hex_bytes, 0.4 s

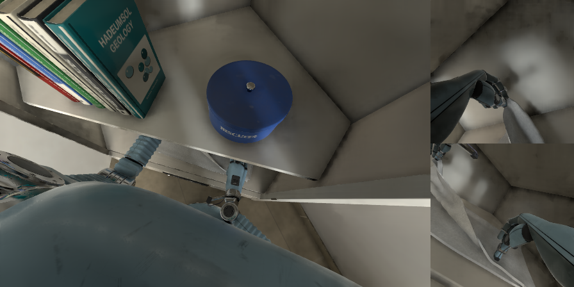R 80 697 165, 0 92 38, 24 -37 90, 39, tips 16 61 127, 24 117 127, 7 117 127, -11 118 122, -27 120 106. L -299 592 483, -11 92 38, 62 36 -70, 0, tips 16 -85 124, 25 -98 126, 7 -97 126, -11 -95 123, -28 -98 106. Camera 954, 0 93 36, 100 0 0

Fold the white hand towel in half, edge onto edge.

7FE8008008008008019F38008008008008008008008008008008008008008008004ED85D8796E97F362CFF6800800800800800800800800800800800800800800800
